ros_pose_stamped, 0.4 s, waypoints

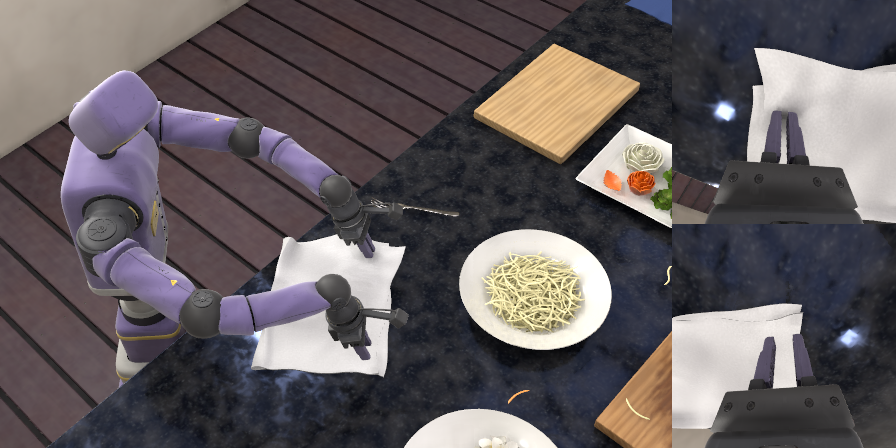R 491 -277 57, 27 -3 -96, -11 -99 0, 20. L 511 -9 16, 33 -11 -94, -30 -96 1, 6. Camera 503 -1168 1440, -3 66 -75, 100 -3 -6
right_pose: {position: {x: 0.4913, y: -0.2771, z: 0.0567}, orientation: {x: 0.989, y: -0.055, z: 0.139, w: 0.010}}
right_gripper: {position: 0.0197}
left_pose: {position: {x: 0.5105, y: -0.0087, z: 0.0158}, orientation: {x: 0.974, y: -0.147, z: 0.172, w: 0.029}}
left_gripper: {position: 0.0061}

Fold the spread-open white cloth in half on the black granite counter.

right_pose: {position: {x: 0.4928, y: -0.2730, z: 0.0580}, orientation: {x: 0.989, y: -0.055, z: 0.138, w: 0.009}}
right_gripper: {position: 0.0277}
left_pose: {position: {x: 0.5108, y: -0.0090, z: 0.0245}, orientation: {x: 0.974, y: -0.147, z: 0.171, w: 0.029}}
left_gripper: {position: 0.0131}
